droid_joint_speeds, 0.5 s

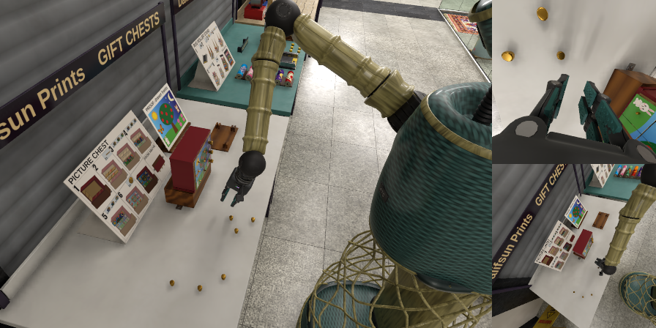R joints 119 30 33 125 67 56 25, 636 -196 77, 29 -22 -93, 90 -27 35, 30. Torso joints 701. Base. Camera 621 647 987, -3 -75 -66, -100 0 5

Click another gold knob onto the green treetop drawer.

[-0.12, 0.05, 0.14, -0.22, 0.75, -0.26, -0.78, 0.73, 0.000, 0.000, 0.000, 0.000]
